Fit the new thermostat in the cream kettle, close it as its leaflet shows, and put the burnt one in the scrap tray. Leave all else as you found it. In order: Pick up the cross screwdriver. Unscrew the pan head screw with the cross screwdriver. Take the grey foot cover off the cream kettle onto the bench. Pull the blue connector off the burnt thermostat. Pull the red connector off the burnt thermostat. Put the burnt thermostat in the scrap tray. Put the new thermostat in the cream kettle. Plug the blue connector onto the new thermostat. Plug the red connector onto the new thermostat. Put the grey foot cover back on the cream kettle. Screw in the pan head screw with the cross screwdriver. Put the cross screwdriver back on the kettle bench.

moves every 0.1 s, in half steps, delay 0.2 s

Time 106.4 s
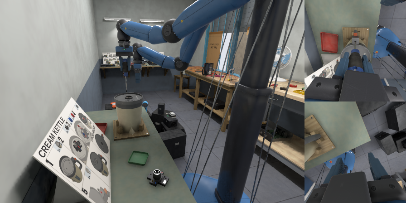C520 R477568538500600500503500600065e548530510 L462539490501600500600500509033e525488441

hold
hold
L500500500
hold
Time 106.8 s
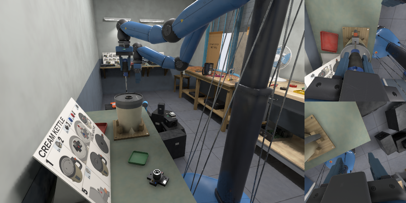C520 R477568538500600500503500600065e548530510 L462539490501600499600500510033e525487441

hold
L500502500
L500504500
L500506500
hold
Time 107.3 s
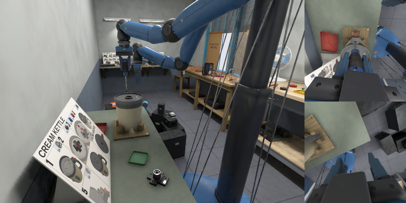C520 R477568538500600500503500600065e548530510 L462539490501600499600499510033e525487441

hold
hold
L500504500
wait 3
L500506500
hold
L500508500
hold
hold
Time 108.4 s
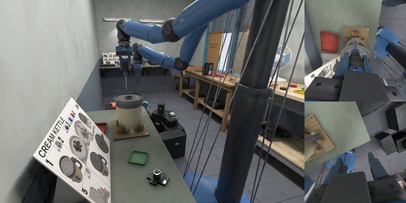C520 R477568538500600500503500600065e548530510 L462539490500600499600500510033e525487441

L500510500500486500500
L500510500500462500500
L500510498500446500500
L500508498500442500500
L500510498500440500500
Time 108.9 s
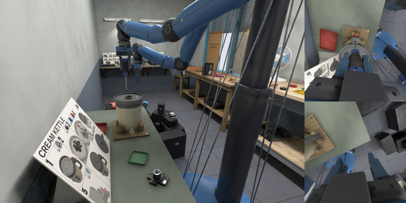C520 R477568538500600500503500600065e548530510 L462539490500600499597500523033e525487441

L500510498500440500500
L500510498500440500500
L500510498500440500500
L500510498500440500500
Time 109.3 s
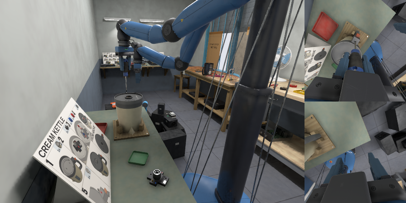C520 R477568538500600500503500600065e548530510 L462539490500600500578500563033e525487441

L500510498500438500500
L500510498500438500500
L500510498500440500500
L504510498500440502500
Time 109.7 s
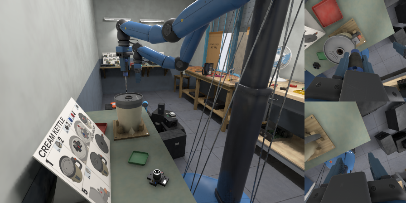C520 R477568538500600500503500600065e548530510 L462539489500600500543500591033e525487441

L504510502498440502500
L500510502498440500500
L500510500500440500500
L500510496502440500500
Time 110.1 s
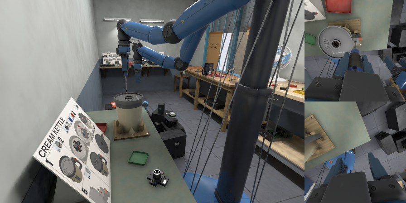C520 R477568538500600500503500600065e548530510 L463539489499600500499500600033e525488441

L500510498500440500500
L500510498500438500500
L500510500500438500500
L500510500500440500500
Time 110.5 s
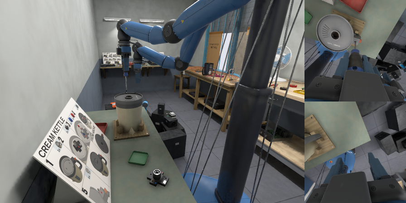C520 R477568538500600500503500600065e548530510 L463539489499600500455500589033e525488441

L498510498500440500500
L498510498500440500500
L500510498500440500500
L502510498500440502500
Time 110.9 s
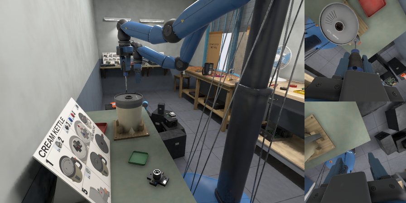C520 R477568538500600500503500600065e548530510 L463539490499600499420500560033e525488441

L502510498500440502500
L500510498500440500500
L500510502498438500500
L500504502498454500500
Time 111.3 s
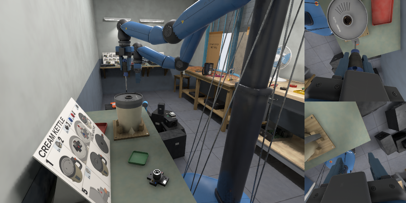C520 R477568538500600500503500600065e548530510 L464539490499600499402499520033e525489441

L500498498500484500500
L500498498502502500500
L500498502500508500500
L500496500500508500500
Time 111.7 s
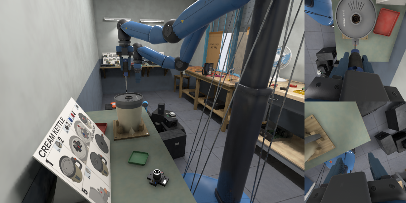C520 R477568538500600500502500600065e548530510 L464539490499600498401499489033e525488441

hold
L500494500
L500494500
hold
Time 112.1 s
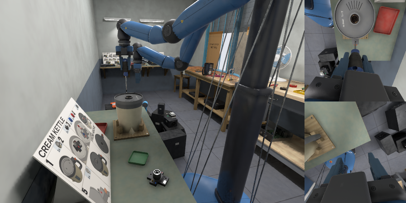C520 R477568538500600500503500600065e548530510 L464538490499600499400499494033e525488441

hold
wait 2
L500498500
L500498498502500500500
L500498498502506500500
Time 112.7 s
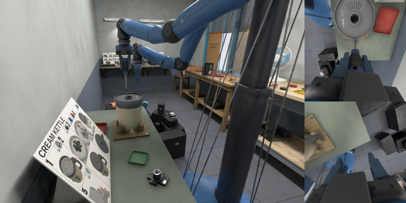C520 R477568538500600500503500600065e548530510 L463538490499600498400499494033e525488441

L502500500500536500500
L502498500500568500500
L502498500500582500500
L502498500500582500500
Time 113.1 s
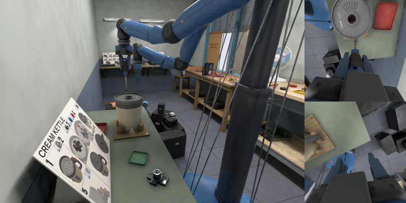C520 R477568538500600500503500600065e548530510 L463538490499600499401499513033e525489441

L502498500500582500500
L500500500500584500500
L500500500500584500500
L502498500500584500500
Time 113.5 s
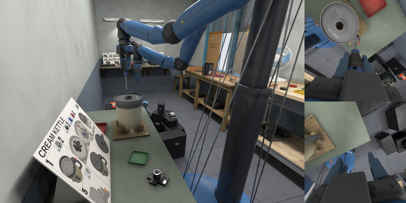C520 R477568538500600500503500600065e548530510 L463538489499600500428499569033e525489440

L502498500500584500500
L498500500500584498500
L498500498500584498500
L500498500500584500500
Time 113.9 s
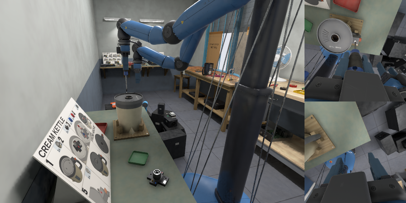C520 R477568538500600500503500600065e548530510 L463538489499600501484499599033e525489440

L502500500500584500500
L502498500500584500500
L502498500500584500500
L502498500500584500500
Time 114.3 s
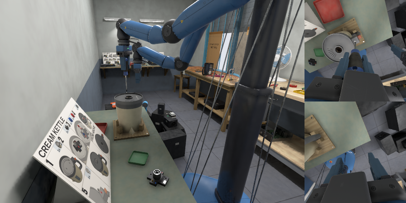C520 R477568538500600500503500600065e548530510 L462538489500600501546499589033e525488440

L500498500500584500500
L500498500500584500500
L500500498500584500500
L502500498500578500500
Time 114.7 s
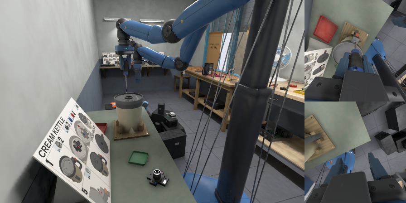C520 R477568538500600500503500600065e548530510 L462538489501600500590499543033e525488441

L500500500500548500500
L500498500
hold
hold
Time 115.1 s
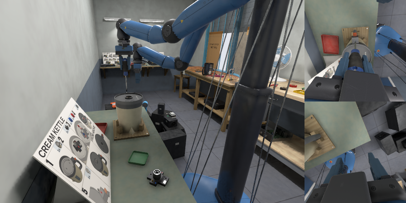C520 R477568538500600500503500600065e548530510 L462538490501600500600499499033e525488441

hold
hold
hold
L500500502
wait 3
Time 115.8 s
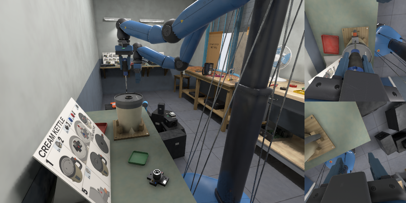C520 R477568538500600500503500600065e548530510 L462538490501600500600499500033e525488441

L502498500500502500500
hold
hold
hold
L500500500
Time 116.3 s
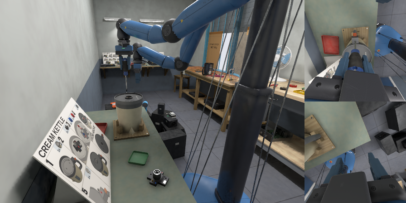C520 R477568538500600500503500600065e548530510 L462538490501600500600499499033e525488441

L500502500
L500504500
L500504500
L502504500
L502504500
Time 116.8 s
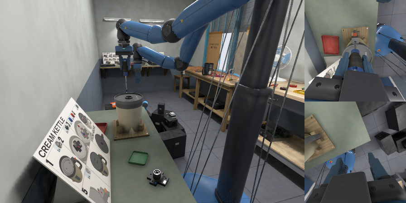C520 R477568538500600500503500600065e548530510 L462538490501600500600499499033e525488441

L502506500
hold
hold
L500504500
